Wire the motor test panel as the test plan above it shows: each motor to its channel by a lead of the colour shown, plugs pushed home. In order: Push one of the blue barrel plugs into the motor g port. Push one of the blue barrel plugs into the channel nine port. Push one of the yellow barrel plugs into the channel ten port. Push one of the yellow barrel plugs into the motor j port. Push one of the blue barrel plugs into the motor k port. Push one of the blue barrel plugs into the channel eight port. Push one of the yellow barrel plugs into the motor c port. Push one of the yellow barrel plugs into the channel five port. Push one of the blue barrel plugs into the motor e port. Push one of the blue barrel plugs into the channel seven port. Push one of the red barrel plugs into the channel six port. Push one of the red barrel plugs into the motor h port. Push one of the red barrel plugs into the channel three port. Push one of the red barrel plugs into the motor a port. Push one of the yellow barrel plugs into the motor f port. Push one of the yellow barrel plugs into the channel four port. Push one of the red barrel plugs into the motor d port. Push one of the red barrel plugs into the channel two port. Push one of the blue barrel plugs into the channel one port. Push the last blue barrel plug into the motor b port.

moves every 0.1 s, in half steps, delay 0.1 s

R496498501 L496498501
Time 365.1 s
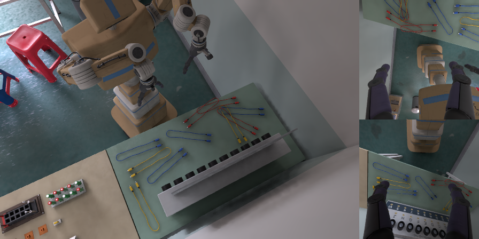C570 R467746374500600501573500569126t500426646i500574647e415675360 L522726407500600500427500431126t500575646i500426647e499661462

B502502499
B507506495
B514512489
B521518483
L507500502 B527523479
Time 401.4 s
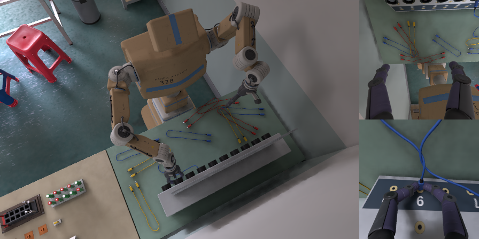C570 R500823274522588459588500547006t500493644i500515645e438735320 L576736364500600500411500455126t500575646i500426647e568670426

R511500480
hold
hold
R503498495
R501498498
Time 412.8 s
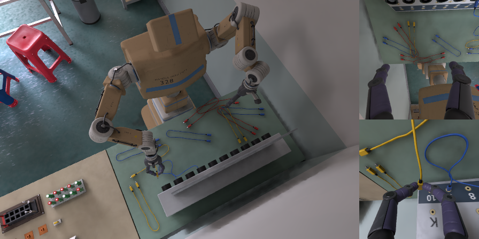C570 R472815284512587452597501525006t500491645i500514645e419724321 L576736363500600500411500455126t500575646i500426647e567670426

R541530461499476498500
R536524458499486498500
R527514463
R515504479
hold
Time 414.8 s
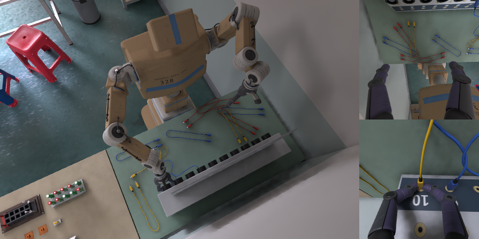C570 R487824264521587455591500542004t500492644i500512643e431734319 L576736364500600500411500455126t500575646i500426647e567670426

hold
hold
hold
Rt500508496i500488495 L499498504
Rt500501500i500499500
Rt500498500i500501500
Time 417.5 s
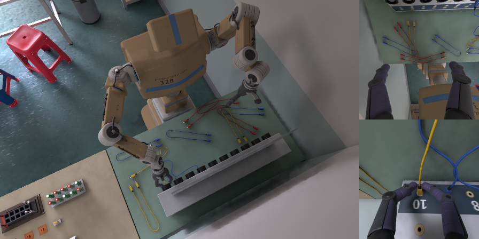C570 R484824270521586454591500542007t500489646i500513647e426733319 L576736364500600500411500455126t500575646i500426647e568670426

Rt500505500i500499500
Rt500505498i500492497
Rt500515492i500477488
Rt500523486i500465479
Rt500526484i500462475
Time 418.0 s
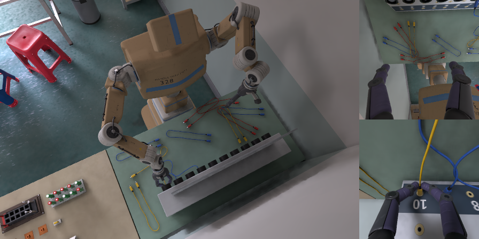C570 R484824270521586454591500542001t500493646i500510647e426733319 L576736364500600500411500455126t500575646i500426647e568670426

hold
Ri500462474
R500496500t500525484i500462474
R503494497t500516490i500473483
R504494493t500511494i500480489
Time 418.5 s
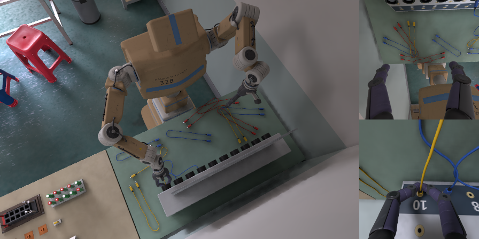C570 R484825270521587455591500542000t500498644i500505645e426733319 L576736363500600500411500455126t500575646i500426647e568670426

R507494488t500513493i500473484
R506494486t500516491i500469480
R507492488t500518489i500465477
R506492492t500520487i500462473
R504492499i500461472
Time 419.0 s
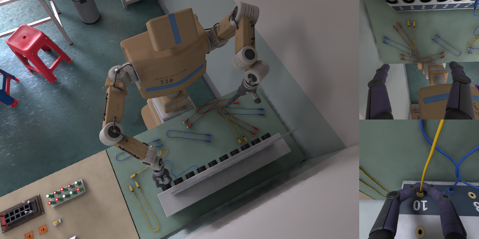C570 R484825269521587455591500542000t500499643i500508647e427734319 L576736364500600500411500455126t500575646i500426647e567670426

R502492501t500520487
R502492501
hold
hold
Rt500517489i500465476
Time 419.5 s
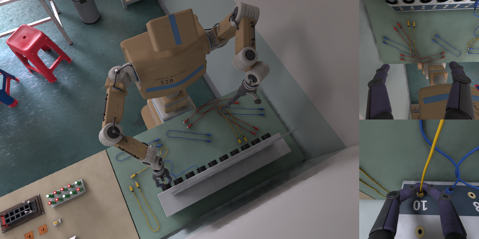C570 R484825269521587455591500542000t500499643i500508646e426734319 L576736363500600500411500455126t500575646i500426647e568670426

Rt500503497i500482489
Rt500486502i500504498
Rt500481503i500512500
Rt500483504
Rt500489502i500513502
Rt500496501i500508501
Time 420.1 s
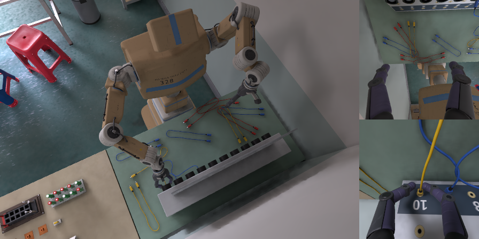C570 R484824269521586454591500542017t500482645i500516646e427734319 L576736363500600500411500455126t500575646i500426647e568670426

Rt500499500i500503500
Ri500499500
Ri500498500
R497486511
R490468524
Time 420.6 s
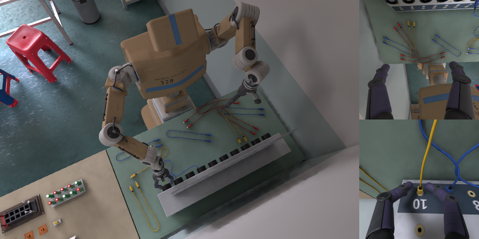C570 R484824269521586454591500542026t500479646i500521647e426733319 L576736363500600500411500455126t500575646i500426647e568670426

R479456543500502500500
R469450565
R463456565501510502500
R458470550501524502500
R458482533502536501500
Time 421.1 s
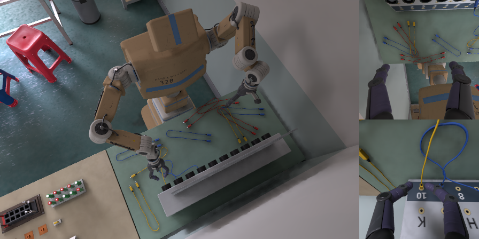C570 R477814281518586453593500537025t500479646i500520647e417727321 L576736364500600500411500455126t500575646i500426647e568670426

R461490517502540499500
R461494509500540500500
R462496507501540502500
R464496504501540502500
R466496504501540502500e526496497
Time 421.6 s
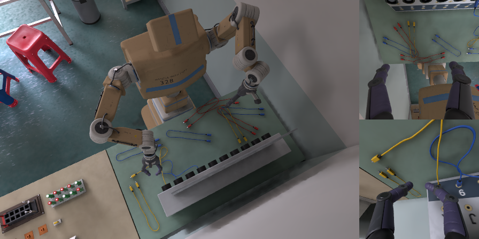C570 R465812284501587450600500502025t500479646i500520647e418725321 L576736363500600500411500455126t500575646i500426647e567670426

R466498504500538500500e524494497
R466500504500538500500e527488499
R464502504501540502500e531486499
R465500502501540502500e527494499
R467502501500540500500e529492500
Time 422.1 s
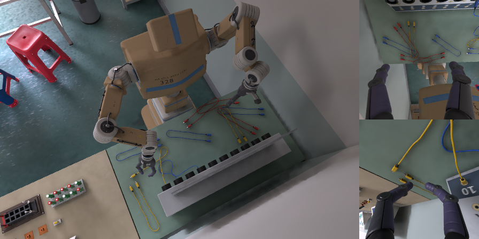C570 R455813284483587453594500467025t500479646i500520647e423723321 L576736364500600500411500455126t500575646i500426647e568670426

R465502502500538500500e523494500
R463500502498538501500e518502499
R466500506500538500500e516500499
R466502504500540500500e521496500
R463502500500540500500
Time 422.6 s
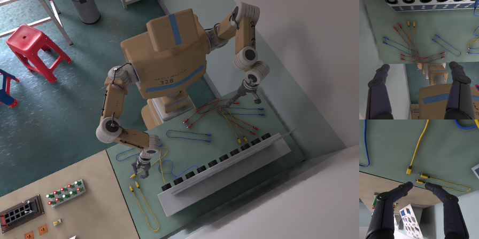C570 R446814285468587462577500436025t500479646i500520647e428721321 L576736364500600500411500455126t500575646i500426647e568670426

R461506501500540500500
R463512502500538500500
R470518503501530502500
R482530501501518502500
R492528502500508500500
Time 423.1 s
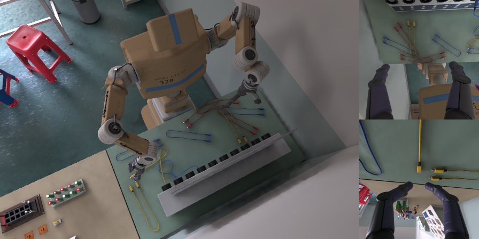C570 R436818284457587474552500415025t500479646i500520647e429724320 L576736363500600500411500455126t500575646i500426647e568670426

hold
R499500504498500501500
hold
hold
R501516504500498500500
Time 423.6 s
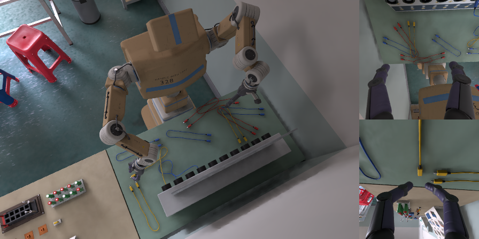C570 R435822285457587475550500413025t500479646i500520647e430727320 L576736364500600500411500455126t500575646i500426647e568670426

R503536503500496500500
R503544503500494500500
R505538503
R503524503499496498500
hold
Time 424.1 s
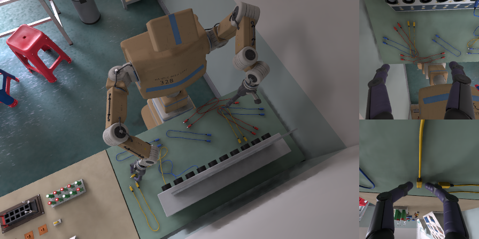C570 R436831285458587474553500415025t500479646i500520647e432733319 L576736363500600500411500455126t500575646i500426647e568670426

hold
hold
Rt500504500i500495500
hold
Rt500505500i500495500
Rt500505500i500495500
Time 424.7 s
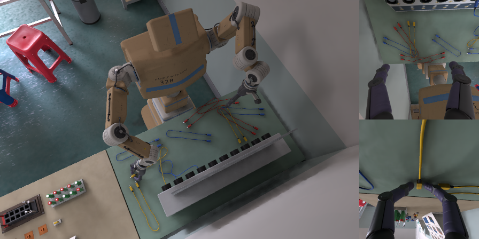C570 R436831285458587473554500416019t500482646i500517647e431734319 L576736364500600500411500455126t500575646i500426647e568670426

Ri500495500
Rt500505500i500495500
Rt500505500i500494500
R501498502t500505500i500494500
Rt500505498i500492497
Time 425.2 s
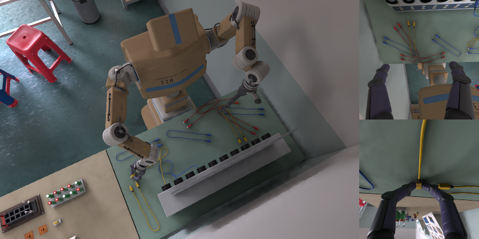C570 R436831285458587473554500416010t500486647i500512647e431734319 L576736364500600500411500455126t500575646i500426647e568670426

R501498502t500515492i500477487
R501496502t500525485i500464476
R501482502t500525486
R499464502t500519491i500473485
R499450504t500512495i500482491e499466502
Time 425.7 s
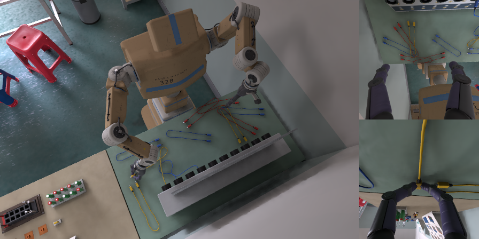C570 R436829284459587473554499416005t500488645i500510646e431733319 L576736363500600500411500455126t500575646i500426647e568670426

R501444504t500511495
R502448501t500512495
R501460502
R501478502
hold
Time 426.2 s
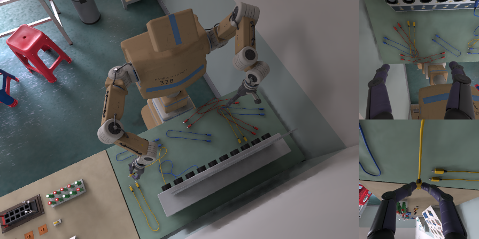C570 R436818284459587473554499416006t500488646i500510646e429725320 L576736364500600500411500455126t500575646i500426647e567670426

hold
hold
Rt500509498i500490496
Rt500521490i500481488
hold
Rt500519490i500480487
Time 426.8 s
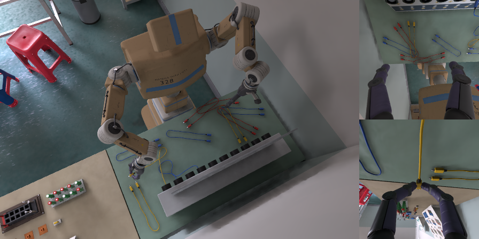C570 R436818284458587473554500416007t500489646i500512647e429724320 L576736364500600500411500455126t500575646i500426647e567670426

Rt500516492i500478487
Ri500477487
hold
hold
hold
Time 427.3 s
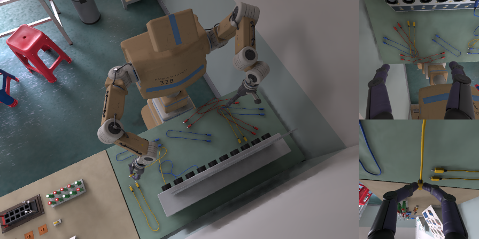C570 R436818284458587473554500416006t500491645i500514645e429724320 L576736363500600500411500455126t500575646i500426647e568670426

R499472502
R501446504e500464506
R514430506500490500500e508442512
R529428506501480502500
R540446509501470502500
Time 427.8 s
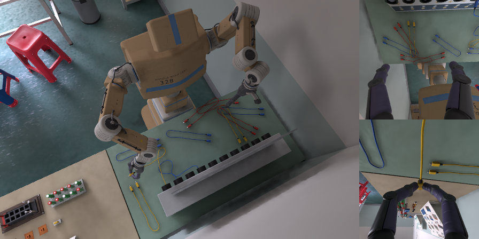C570 R438807285460587471558499419006t500491645i500514645e428717322 L576736363500600500411500455126t500575646i500426647e568670426

R548468509500464500500
R552482508500462500500
R555486509500462500500
R551488510500462500500
R551490510500462500500
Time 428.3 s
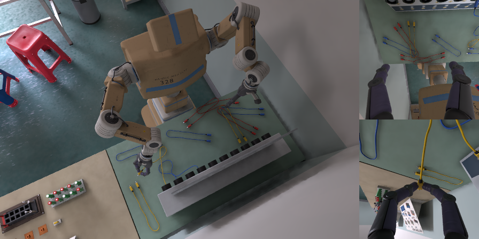C570 R452800286471587459581500442006t500491645i500514645e430710324 L576736363500600500411500455126t500575646i500426647e568670426

R547490511500462500500
R547488511500462500500e506488505
R548488509500462500500e506488505
R550488508502462499500e503492503
R552490506502460499500e498500501
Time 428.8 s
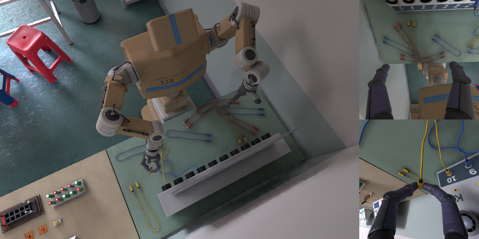C570 R465798288487587452597500474006t500491645i500514645e432707325 L576736364500600500411500455126t500575646i500426647e568670426

R549492505500462500500e495506497
R550494506499462498500
R552492506499462498500
R550492508500462500500
R550490508500462500500
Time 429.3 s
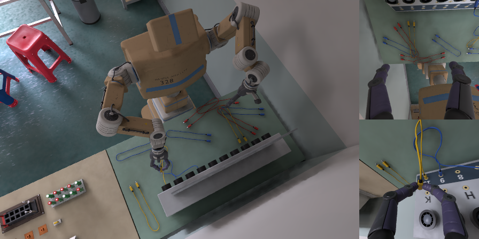C570 R479797289504587451600500509006t500491645i500514645e431707325 L576736364500600500411500455126t500575646i500426647e568670426

R551494504499462498500
R553504495499462498500
R550518477500472500500
R546530464500482500500
R534534461499490498500e531532491
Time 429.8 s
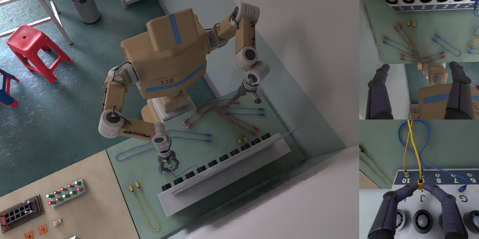C570 R493799286518587455592501539006t500491645i500514645e433710324 L576736364500600500411500455126t500575646i500426647e568670426

R522530467
R509516481
hold
hold
hold
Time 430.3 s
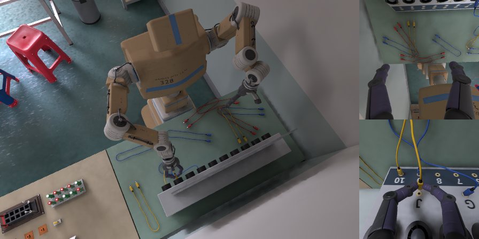C570 R498804280521587455591500542006t500491645i500514645e437715323 L576736364500600500411500455126t500575646i500426647e568670426

hold
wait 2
R503496489498500501500e505514496
R507496475496498501500e505522494
R509496473
R508496477
